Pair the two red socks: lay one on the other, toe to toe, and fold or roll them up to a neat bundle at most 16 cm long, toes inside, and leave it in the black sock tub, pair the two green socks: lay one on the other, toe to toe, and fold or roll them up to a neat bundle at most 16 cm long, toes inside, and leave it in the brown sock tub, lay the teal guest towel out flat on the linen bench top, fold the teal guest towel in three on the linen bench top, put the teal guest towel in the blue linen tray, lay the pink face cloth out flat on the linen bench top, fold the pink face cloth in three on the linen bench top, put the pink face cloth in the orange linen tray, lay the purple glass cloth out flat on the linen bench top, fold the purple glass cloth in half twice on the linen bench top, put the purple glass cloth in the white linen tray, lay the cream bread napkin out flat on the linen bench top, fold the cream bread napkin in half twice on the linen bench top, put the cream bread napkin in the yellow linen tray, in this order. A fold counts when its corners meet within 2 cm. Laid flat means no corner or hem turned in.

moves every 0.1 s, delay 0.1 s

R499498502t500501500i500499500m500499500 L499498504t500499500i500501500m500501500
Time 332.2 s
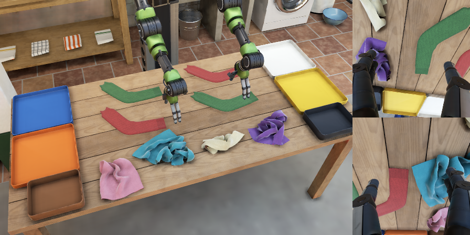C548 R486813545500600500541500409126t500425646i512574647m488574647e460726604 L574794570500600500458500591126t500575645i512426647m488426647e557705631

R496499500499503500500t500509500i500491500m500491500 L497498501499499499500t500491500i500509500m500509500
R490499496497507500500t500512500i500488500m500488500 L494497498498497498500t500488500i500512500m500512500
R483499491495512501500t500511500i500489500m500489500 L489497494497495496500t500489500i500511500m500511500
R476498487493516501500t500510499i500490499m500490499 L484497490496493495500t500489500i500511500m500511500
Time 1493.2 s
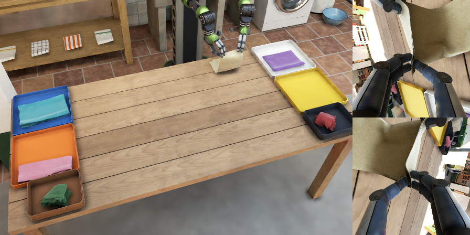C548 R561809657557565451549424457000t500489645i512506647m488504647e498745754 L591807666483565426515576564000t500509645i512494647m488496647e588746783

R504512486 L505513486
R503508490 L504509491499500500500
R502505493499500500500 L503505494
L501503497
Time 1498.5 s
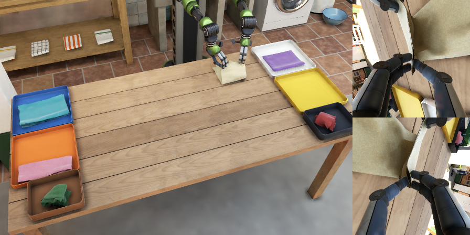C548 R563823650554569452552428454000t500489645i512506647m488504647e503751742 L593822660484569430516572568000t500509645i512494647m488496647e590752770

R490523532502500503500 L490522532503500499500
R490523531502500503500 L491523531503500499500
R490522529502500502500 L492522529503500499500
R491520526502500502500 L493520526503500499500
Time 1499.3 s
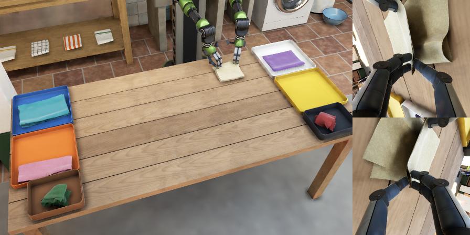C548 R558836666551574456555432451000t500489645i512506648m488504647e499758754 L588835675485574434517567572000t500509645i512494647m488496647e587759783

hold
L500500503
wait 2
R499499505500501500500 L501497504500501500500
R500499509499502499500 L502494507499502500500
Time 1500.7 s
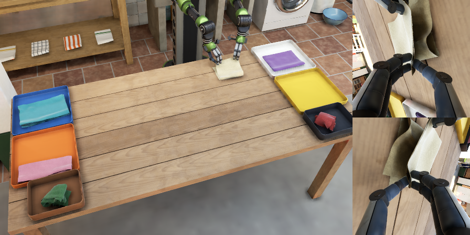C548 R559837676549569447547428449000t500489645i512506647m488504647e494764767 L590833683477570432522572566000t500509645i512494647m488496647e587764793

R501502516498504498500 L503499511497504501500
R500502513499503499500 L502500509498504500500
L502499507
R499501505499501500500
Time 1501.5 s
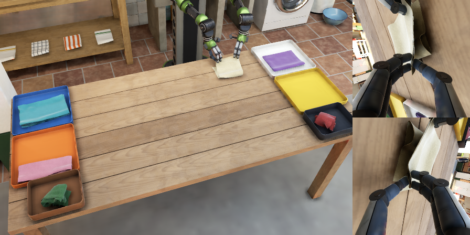C548 R560838682548567443542425449000t500489645i512507648m488504647e491766773 L591833687472567431526574562000t500509645i512494647m488496647e588765798

hold
hold
R498504502 L499502502
R497508502 L498504503
R497512503 L497506503
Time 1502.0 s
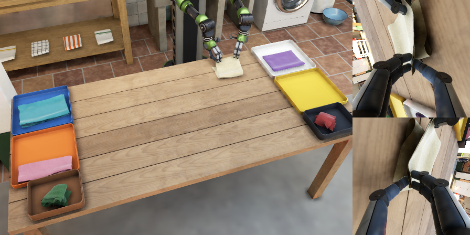C548 R560838682548566443542425449000t500489645i512507648m488504647e491766773 L591833687472567431526574562000t500509645i512494647m488496647e588765798

R497513503 L498506503
R498512502 L498506502
R498509502 L498505502
R498507501
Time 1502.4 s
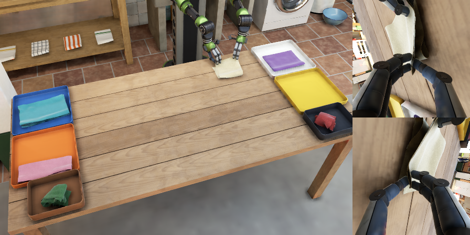C548 R560842683548567443542425449000t500489645i512507648m488504647e491766772 L590835687472567431526574562000t500509645i512494647m488496647e587765798

hold
R499503501
hold
R498501501 L499499501500499500500
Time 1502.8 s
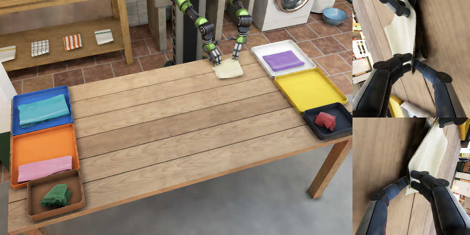C548 R560843683548566443542425449000t500489645i512507648m488504647e492765772 L589836688472567431526574562000t500509645i512494647m488496647e587765798

R496501500500499500500 L498499501500498500500
R495501499500497500500 L496499501500497500500
R493501497500496500500 L494499502500496500500
R492500496500495501500 L493499502500495500500
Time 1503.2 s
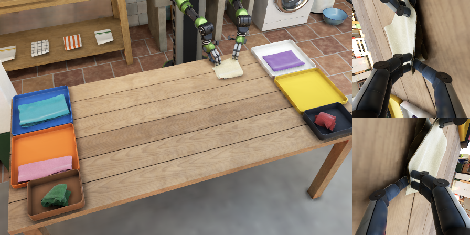C548 R559844682549566443543425450000t500490645i512507648m488504647e492765772 L589836687474567431524574563000t500509645i512494647m488496647e587765798

R491500496500494501500 L492499502500494500500
R492500497 L493499502
R494501498500496500500 L494499501500497500500
hold
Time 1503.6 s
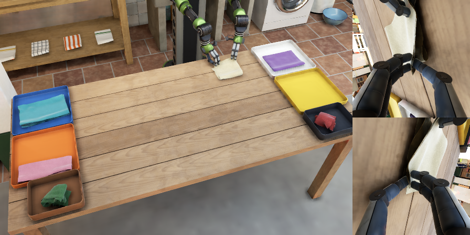C548 R557843681552566446546425452000t500489645i512507648m488504647e491765771 L586836688478567429521574564000t500509645i512494647m488496647e586765800

R497500500
hold
hold
hold
R498497501501500501500 L501497502500499500500
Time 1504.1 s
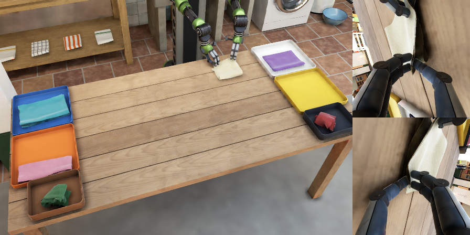C548 R557843680553566447546425453000t500490645i512507648m488504647e491765770 L586836688478567429520574564000t500509645i512494647m488496647e586765800

R498493501501499501500 L501495502
R499488499501498502500 L502494501501498500500
R500486496502497502500 L502494499502497499500
R500487491502497503500 L502495494503497499500
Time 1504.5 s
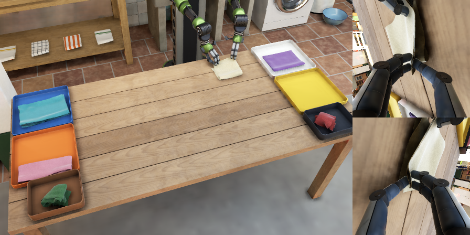C548 R556841680553567448548426453000t500489645i512507648m488504647e491765770 L586835688479568429519574565000t500509645i512494647m488496647e586766800

R501489485502497502500 L502497490503496499500
R500493482502497502500 L502500486
R500495480501497502500 L502501485502497499500
R500497484 L501501487
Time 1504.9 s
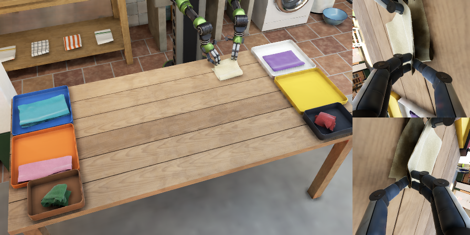C548 R557838675553570452551428453000t500490645i512507648m488504647e493764766 L587835684483570430517572568000t500509645i512494647m488496647e586765796

R500498488501498501500 L501500491
L500500495501499500500
hold
L500499500
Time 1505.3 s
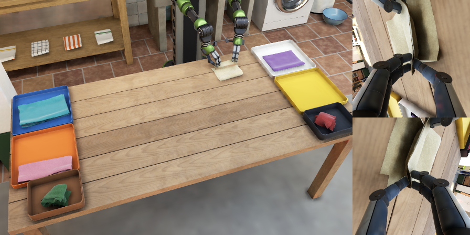C548 R557838672554571454553429453000t500490645i512507648m488504647e495762762 L587836681484571431516571569000t500509645i512494647m488496647e586763792

hold
hold
Rt500512495i500488495m500491496
Rt500515493i500486493m500489494
Ri500485493m500488494
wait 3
Ri500504499m500505500
hold
Rt500514493i500502499m500505500
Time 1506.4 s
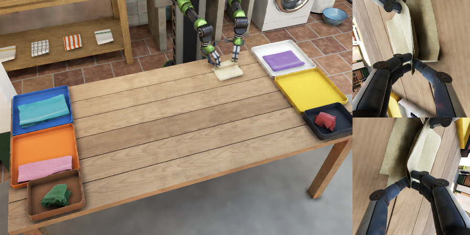C548 R557838671554571454553429453000t500491645i512507648m488505647e495762761 L587836681484571431516571569000t500509645i512494647m488496647e586763791

R499499500t500514492 Lt500493497i500506498m500505498
Rt500513492 Lt500496498i500504498m500504498
Li500503499m500503499
hold
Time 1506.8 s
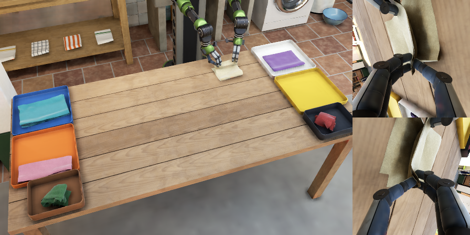C548 R557838671553571454553429453000t500502639i512515648m488513648e495762761 L587836681484571431516571569000t500509645i512494647m488496647e586763791

hold
Lt500496499
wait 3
Rt500490506i500493497m500494498
Rt500492505i500490496m500492497 Li500504498
Rt500495504i500489496m500491497
Rm500493497
